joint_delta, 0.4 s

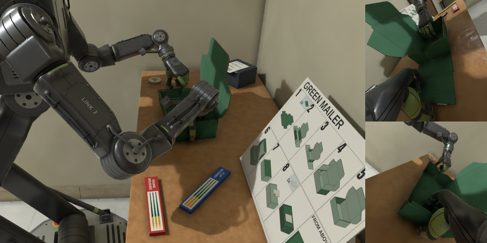R joints 35 28 -46 92 71 -70 -46, 441 -59 815, 1 4 -100, 10 99 4, 46, tips 15 12 124, 20 71 124, 4 76 124, -12 72 122, -27 73 109. L joints 16 26 1 86 65 -85 -65, 469 263 800, 5 -10 -99, -42 90 -11, 31, tips 15 -15 107, 16 -78 107, 6 -43 75, -10 -40 66, -21 -39 60. Torso joints 442. Base. Camera 188 -946 1422, 21 83 -52, 97 -24 2

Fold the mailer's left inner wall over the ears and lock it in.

R494499495490496505490501t500502500i500505500m500501501r500500500l500500500 L504498497513501494518497t504497499i500500500m500500500r499500500l501500500 B500500500
